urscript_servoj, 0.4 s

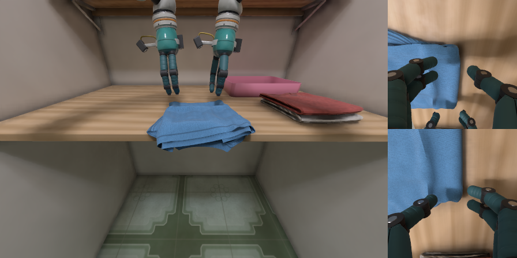R joints 109 35 -70 59 94 -92 46, 608 -54 869, -9 9 -99, 100 3 -8, 43, tips 0 -31 146, 12 29 147, -12 29 147. L joints 110 40 -74 64 -82 89 49, 605 78 871, -8 -9 -99, 100 2 -8, 42, tips 0 30 145, 12 -29 146, -12 -29 146. Torso joints 397. Base. Head 2 28. Camera 189 3 951, 88 3 -47, 3 -100 0
servoj([1.9061, 0.6177, -1.2254, 1.0341, 1.6464, -1.5978, 0.7981]) # right
rq_move(168) # right
set_thumb([0.000, -0.031, 0.146]) # right
set_index([0.012, 0.029, 0.147]) # right
set_middle([-0.012, 0.029, 0.147]) # right
servoj([1.9170, 0.7047, -1.2843, 1.1141, -1.4370, 1.5605, 0.8499]) # left
rq_move(169) # left
set_thumb([0.000, 0.030, 0.145]) # left
set_index([0.012, -0.029, 0.146]) # left
set_middle([-0.012, -0.029, 0.146]) # left
set_torso([0.397])
set_base([0.000, 0.000, 0.0000])
set_head([0.0344, 0.4886])

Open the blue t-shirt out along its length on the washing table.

servoj([1.8762, 0.8252, -1.2164, 1.5525, 1.5312, -1.5146, 1.1168]) # right
set_index([0.012, 0.030, 0.147]) # right
set_middle([-0.012, 0.030, 0.147]) # right
servoj([1.9153, 0.8724, -1.2825, 1.5825, -1.5567, 1.4459, 1.1685]) # left
rq_move(170) # left
set_index([0.012, -0.029, 0.147]) # left
set_head([0.0330, 0.4888])
